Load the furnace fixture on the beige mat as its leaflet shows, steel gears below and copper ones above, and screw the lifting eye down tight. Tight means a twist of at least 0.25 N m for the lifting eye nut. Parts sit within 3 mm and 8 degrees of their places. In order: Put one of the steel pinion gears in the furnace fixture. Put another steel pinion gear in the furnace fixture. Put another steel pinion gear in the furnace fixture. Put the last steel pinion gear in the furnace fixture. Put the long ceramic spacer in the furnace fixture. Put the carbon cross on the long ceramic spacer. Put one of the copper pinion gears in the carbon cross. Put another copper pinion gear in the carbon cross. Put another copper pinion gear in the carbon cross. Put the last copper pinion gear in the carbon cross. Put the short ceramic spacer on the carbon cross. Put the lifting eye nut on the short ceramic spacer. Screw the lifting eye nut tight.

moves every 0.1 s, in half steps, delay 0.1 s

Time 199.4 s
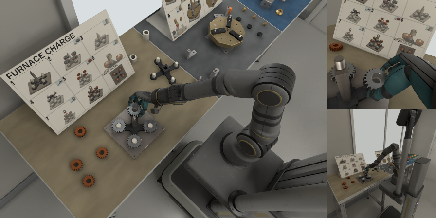C565 R494712344463587466432500573034t512506605i512569605m505537553e581615323

R502528502
R500524502
R502516502
hold
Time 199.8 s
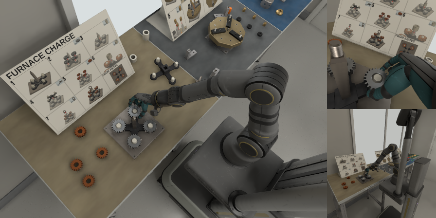C565 R494716344463587466432500573034t513506605i512569605m505538552e577617324

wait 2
R500500500t501517499i502483498
Rt500506500i500494500
Rt500499500i500501500
Rt500499500
Rt500498500i500501500
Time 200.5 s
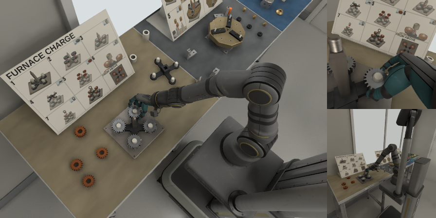C565 R494717344463587466432500573038t513504605i513572605m505538552e576617324

Rt500498500i500502500
Rt500495500i500507500m500500502
Ri500508500m500499505
Rt500498500i500505500
Rm500500505
Rm500500505
